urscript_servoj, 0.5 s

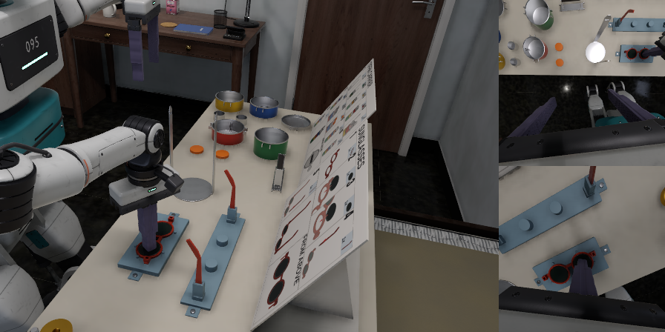R joints 86 37 -101 112 -98 79 -60, 399 -134 31, 0 0 -100, -70 -72 0, 0. L joints 112 55 -76 125 120 -108 77, 309 211 292, 0 0 -100, 0 -100 0, 128. Torso joints 330. Camera 611 -797 659, -2 85 -53, 99 7 8
servoj([1.4961, 0.6501, -1.7634, 1.9533, -1.7176, 1.3743, -1.0474]) # right
rq_move(255) # right
servoj([1.9478, 0.9542, -1.3191, 2.1893, 2.0950, -1.8777, 1.3474]) # left
rq_move(0) # left
set_torso([0.330])

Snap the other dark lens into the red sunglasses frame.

servoj([1.4810, 0.6538, -1.7721, 1.9432, -1.7330, 1.3604, -1.0574]) # right
rq_move(254) # right
servoj([1.9469, 0.9512, -1.3202, 2.1852, 2.0936, -1.8783, 1.3461]) # left
